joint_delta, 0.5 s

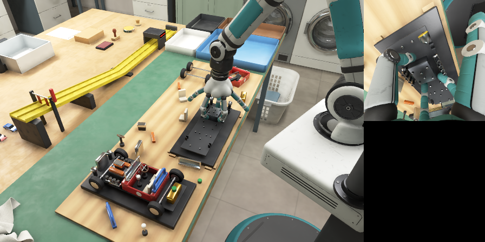R joints -8 19 128 6 34 -119, 457 73 66, -2 5 -100, -53 84 6, 70, tips 0 -42 146, 111 -36 131, 23 35 146, -26 37 146, -111 -36 131. Torso joints 687. Base. Camera -86 715 730, 57 -50 -65, -66 -75 0

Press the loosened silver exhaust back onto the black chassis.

R498465504495530507493t500504500i502500499m499496500r502496500l498499499 B500500500
